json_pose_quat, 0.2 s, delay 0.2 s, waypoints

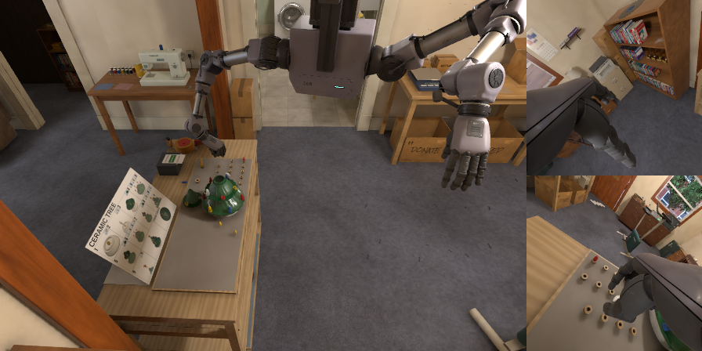R 53 -533 965, 0 0 -100, -18 98 0, 13, tips 15 27 124, 22 67 126, 5 44 74, -11 41 65, -27 37 59. L 488 386 1466, 0 0 -100, -100 0 0, 96, tips 15 12 123, 26 -105 124, 5 -106 125, -16 -106 122, -40 -102 103. Base. Camera 1178 137 1996, -69 -25 -68, -32 95 -4
{"right": {"position": [0.053, -0.533, 0.965], "rotation": [0.002, -0.089, 0.996, 0.001], "gripper": 0.013, "thumb": [0.015, 0.027, 0.124], "index": [0.022, 0.067, 0.126], "middle": [0.005, 0.044, 0.074], "ring": [-0.011, 0.041, 0.065], "little": [-0.027, 0.037, 0.059]}, "left": {"position": [0.488, 0.386, 1.466], "rotation": [0.001, -0.707, 0.707, 0.000], "gripper": 0.096, "thumb": [0.015, 0.012, 0.123], "index": [0.026, -0.105, 0.124], "middle": [0.005, -0.106, 0.125], "ring": [-0.016, -0.106, 0.122], "little": [-0.040, -0.102, 0.103]}, "base": [0.000, 0.000, 0.000]}

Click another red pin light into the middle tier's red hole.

{"right": {"position": [-0.016, -0.454, 0.943], "rotation": [0.000, -0.316, 0.949, 0.003], "thumb": [0.015, 0.026, 0.124], "middle": [0.005, 0.044, 0.073], "ring": [-0.012, 0.041, 0.065]}}
